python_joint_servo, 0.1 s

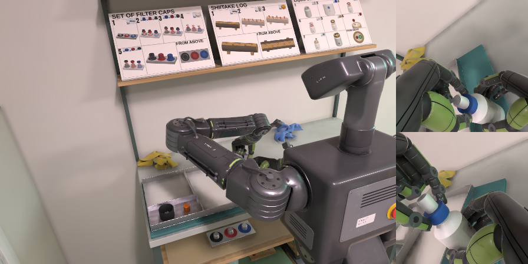R joints 25 27 -46 114 -147 35 -98, 454 60 80, 0 94 -35, 100 0 0, 43, tips 15 18 124, 21 75 125, 4 76 125, -12 74 121, -27 72 110. L joints 103 28 -98 118 63 -89 100, 455 62 146, 0 1 -100, -99 -15 0, 13, tips 10 -27 124, 19 -66 126, 7 -44 74, -10 -41 66, -21 -40 59. Torso joints 404. Base. Camera -378 480 699, 88 -23 -41, -29 -95 -9
right.servo_j([0.429, 0.469, -0.799, 1.987, -2.561, 0.611, -1.704])
right.gripper.move(0.043)
right.move_thumb(0.015, 0.018, 0.124)
right.move_index(0.021, 0.075, 0.125)
right.move_middle(0.004, 0.076, 0.125)
right.move_ring(-0.012, 0.074, 0.121)
right.move_little(-0.027, 0.072, 0.110)
left.servo_j([1.806, 0.487, -1.718, 2.062, 1.100, -1.549, 1.742])
left.gripper.move(0.013)
left.move_thumb(0.010, -0.027, 0.124)
left.move_index(0.019, -0.066, 0.126)
left.move_middle(0.007, -0.044, 0.074)
left.move_ring(-0.010, -0.041, 0.066)
left.move_little(-0.021, -0.040, 0.059)
torso.move(0.404)
base.move(0.000, 0.000, 0.000)

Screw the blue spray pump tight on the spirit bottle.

right.servo_j([0.429, 0.470, -0.800, 1.986, -2.559, 0.608, -1.705])
right.gripper.move(0.028)
right.move_thumb(0.015, 0.040, 0.119)
right.move_index(0.020, 0.062, 0.123)
right.move_middle(0.004, 0.069, 0.123)
right.move_ring(-0.012, 0.070, 0.121)
left.servo_j([1.806, 0.488, -1.718, 2.062, 1.101, -1.549, 1.740])
left.gripper.move(0.000)
left.move_thumb(0.007, -0.045, 0.122)
left.move_index(0.023, -0.051, 0.122)
left.move_little(-0.021, -0.040, 0.060)
